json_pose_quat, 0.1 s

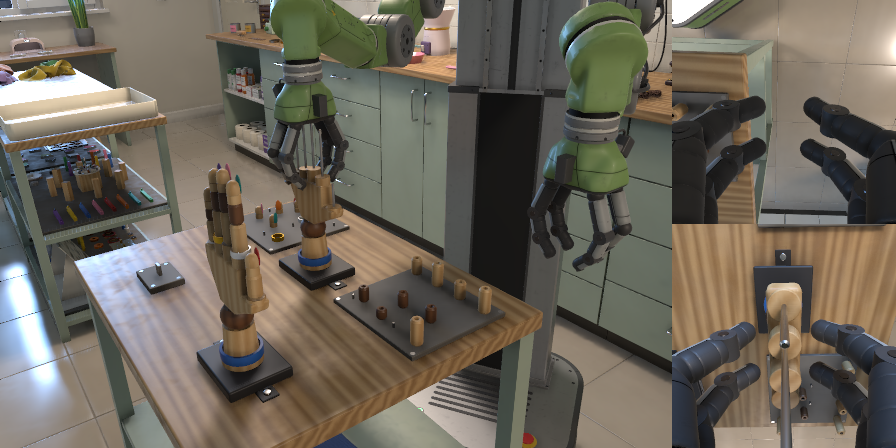R 453 -217 957, 0 1 -100, -87 50 0, 40, tips 18 -28 147, 18 28 147, -18 28 146, -18 -28 146. L 505 193 918, 0 -1 -100, 50 87 -1, 27, tips 19 22 147, 18 -22 147, -18 -22 147, -18 22 147. Base. Camera 1244 228 1269, -82 -41 -40, -43 90 -5
{"right": {"position": [0.453, -0.217, 0.957], "rotation": [0.001, -0.502, 0.865, 0.003], "gripper": 0.040, "thumb": [0.018, -0.028, 0.147], "index": [0.018, 0.028, 0.147], "middle": [-0.018, 0.028, 0.146], "ring": [-0.018, -0.028, 0.146]}, "left": {"position": [0.505, 0.193, 0.918], "rotation": [0.000, -0.258, -0.966, 0.004], "gripper": 0.027, "thumb": [0.019, 0.022, 0.147], "index": [0.018, -0.022, 0.147], "middle": [-0.018, -0.022, 0.147], "ring": [-0.018, 0.022, 0.147]}, "base": [0.000, 0.000, 0.000]}

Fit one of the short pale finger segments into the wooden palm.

{"right": {"position": [0.453, -0.216, 0.959], "gripper": 0.044, "thumb": [0.018, -0.030, 0.147], "index": [0.018, 0.030, 0.147], "middle": [-0.018, 0.031, 0.146], "ring": [-0.018, -0.030, 0.146]}, "left": {"thumb": [0.019, 0.021, 0.147], "middle": [-0.018, -0.022, 0.146], "ring": [-0.018, 0.021, 0.146]}}
